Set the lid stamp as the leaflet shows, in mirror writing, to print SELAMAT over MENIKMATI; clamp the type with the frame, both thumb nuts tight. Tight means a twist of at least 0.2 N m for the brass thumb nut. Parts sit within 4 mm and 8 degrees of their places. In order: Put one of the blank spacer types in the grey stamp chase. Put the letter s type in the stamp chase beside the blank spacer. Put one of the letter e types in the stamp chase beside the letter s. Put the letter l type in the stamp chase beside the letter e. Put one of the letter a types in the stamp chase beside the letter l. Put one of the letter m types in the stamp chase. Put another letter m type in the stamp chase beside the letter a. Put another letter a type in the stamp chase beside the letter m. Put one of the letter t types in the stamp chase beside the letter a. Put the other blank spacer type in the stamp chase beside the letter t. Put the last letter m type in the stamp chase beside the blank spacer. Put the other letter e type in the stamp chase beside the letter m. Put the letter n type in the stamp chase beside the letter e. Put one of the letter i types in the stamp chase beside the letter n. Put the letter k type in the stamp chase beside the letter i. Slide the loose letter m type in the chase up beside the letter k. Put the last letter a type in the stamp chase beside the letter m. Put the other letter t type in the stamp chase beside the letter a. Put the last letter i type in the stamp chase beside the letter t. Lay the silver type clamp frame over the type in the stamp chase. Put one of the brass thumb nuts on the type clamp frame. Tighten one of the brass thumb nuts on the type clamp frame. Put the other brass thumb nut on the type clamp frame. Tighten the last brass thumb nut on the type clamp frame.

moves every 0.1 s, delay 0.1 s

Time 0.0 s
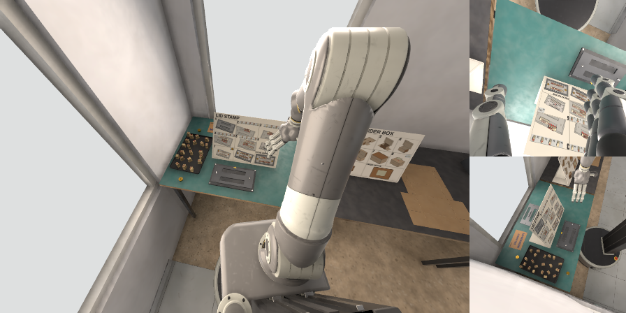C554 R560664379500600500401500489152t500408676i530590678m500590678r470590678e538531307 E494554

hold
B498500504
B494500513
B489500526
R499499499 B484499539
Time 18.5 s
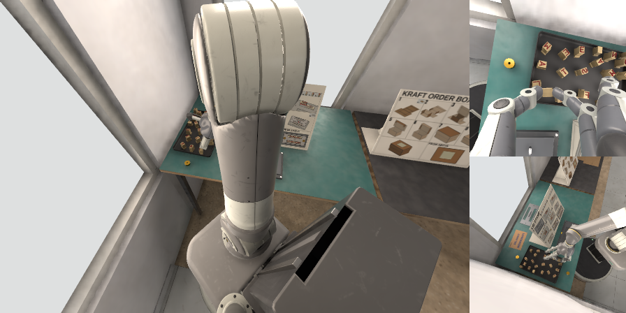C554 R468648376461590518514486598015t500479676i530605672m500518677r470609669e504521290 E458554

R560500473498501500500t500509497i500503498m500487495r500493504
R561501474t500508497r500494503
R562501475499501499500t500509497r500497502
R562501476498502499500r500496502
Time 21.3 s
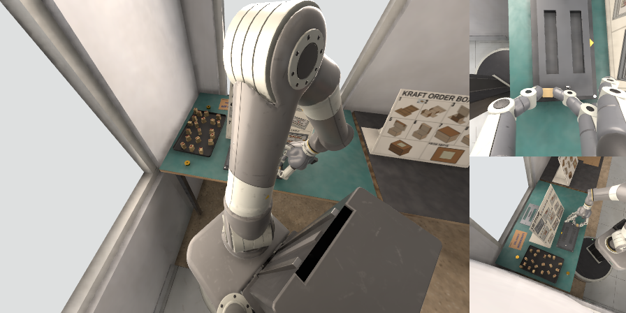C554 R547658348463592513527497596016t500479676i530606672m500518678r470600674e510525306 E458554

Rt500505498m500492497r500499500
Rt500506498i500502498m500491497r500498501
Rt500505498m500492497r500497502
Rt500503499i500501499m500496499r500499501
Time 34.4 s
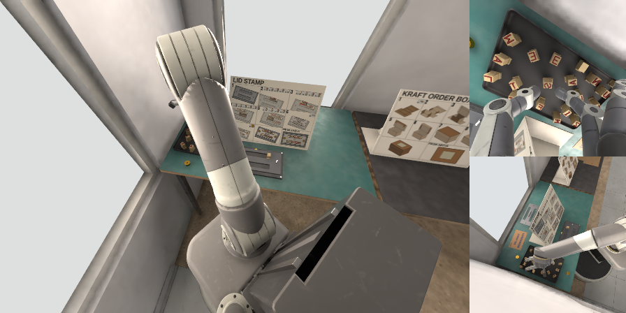C554 R451651408500600500475500597028t500473675i530622659m500525678r470624657e479537325 E458554

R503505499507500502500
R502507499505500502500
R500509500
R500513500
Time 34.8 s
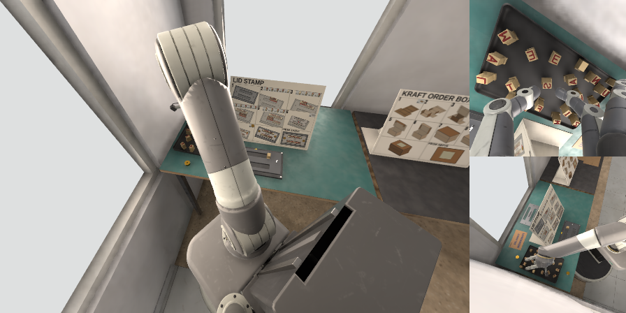C554 R451654408498600507475493597028t500473675i530622659m500525678r470624657e480536322 E458554

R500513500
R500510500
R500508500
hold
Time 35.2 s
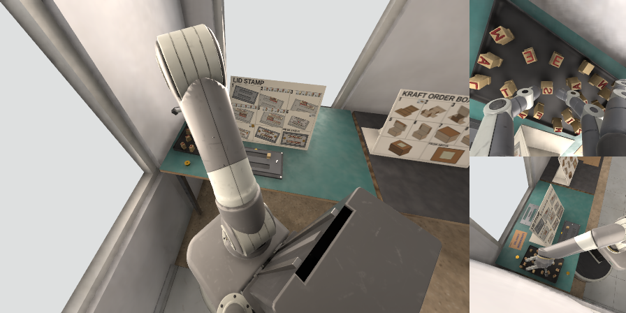C554 R451659408498600507475493597028t500473675i530622659m500525678r470624657e479537324 E458554

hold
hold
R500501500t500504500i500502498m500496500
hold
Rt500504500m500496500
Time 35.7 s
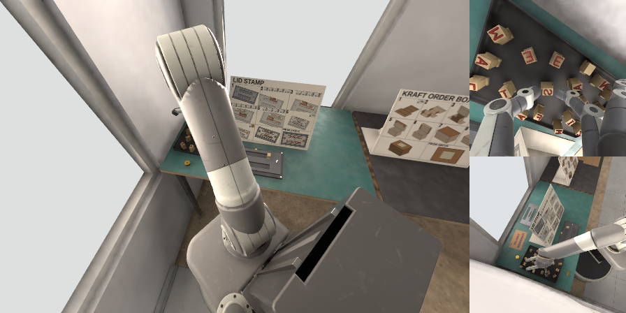C554 R451659408498600507475493597023t500476675i530622660m500522678r470624657e479537324 E458554

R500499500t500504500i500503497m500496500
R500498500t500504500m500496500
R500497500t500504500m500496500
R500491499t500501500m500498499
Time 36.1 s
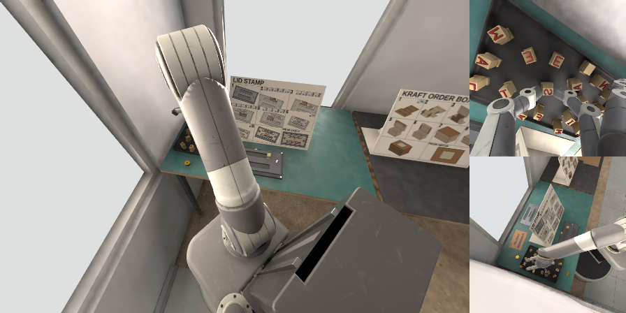C554 R451659408498600507475493597017t500479676i530621660m500519678r470624657e479537324 E458554

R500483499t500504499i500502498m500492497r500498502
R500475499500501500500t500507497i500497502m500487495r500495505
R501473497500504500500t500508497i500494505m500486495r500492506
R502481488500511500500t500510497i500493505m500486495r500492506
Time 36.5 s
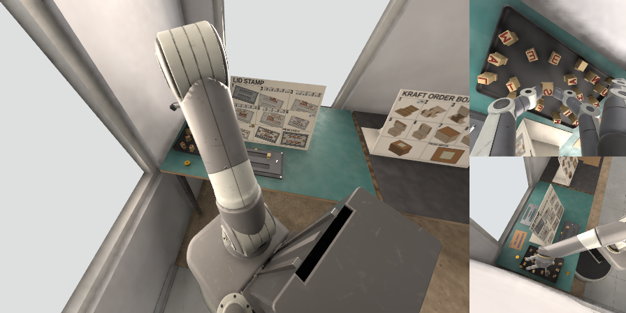C554 R451649407498600507478492597015t500479676i530615665m500518678r470620661e481534320 E458554

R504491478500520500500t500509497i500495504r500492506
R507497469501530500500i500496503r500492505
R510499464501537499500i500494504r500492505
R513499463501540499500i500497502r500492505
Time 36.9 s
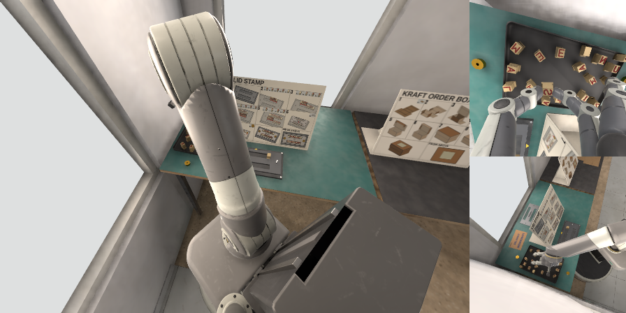C554 R455647393502600509528491596015t500480676i530608670m500518678r470609668e484528309 E458554

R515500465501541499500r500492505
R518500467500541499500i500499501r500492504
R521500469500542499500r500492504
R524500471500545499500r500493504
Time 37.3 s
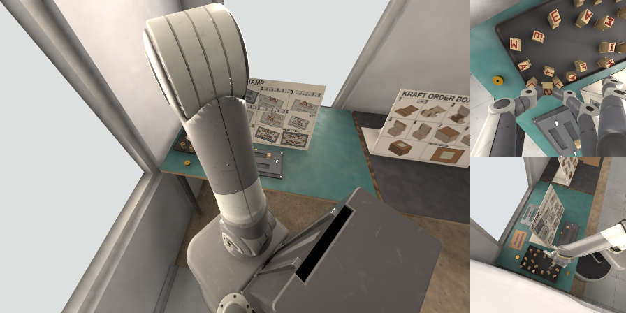C554 R464647378508599507580489559015t500480676i530607671m500518678r470599673e489524298 E458554

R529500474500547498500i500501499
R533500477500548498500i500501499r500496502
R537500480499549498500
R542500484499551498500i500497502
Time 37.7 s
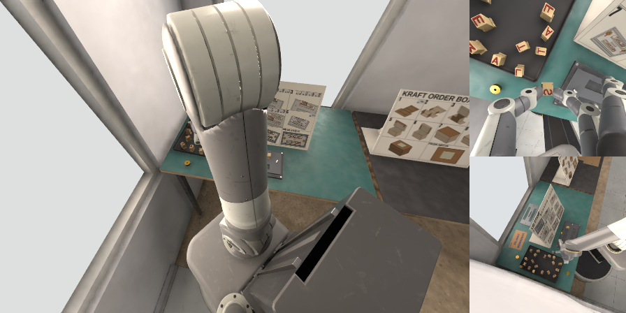C554 R480646369512599499599488488015t500480676i530607670m500518678r470595676e496522292 E458554

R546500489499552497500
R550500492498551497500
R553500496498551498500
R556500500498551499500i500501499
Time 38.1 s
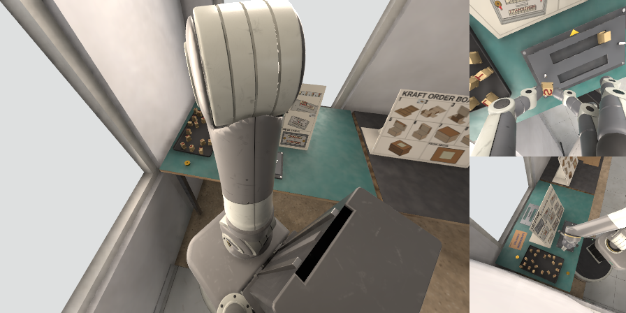C554 R499647365510599489568485428015t500480676i530604673m500518678r470594676e500522292 E458554

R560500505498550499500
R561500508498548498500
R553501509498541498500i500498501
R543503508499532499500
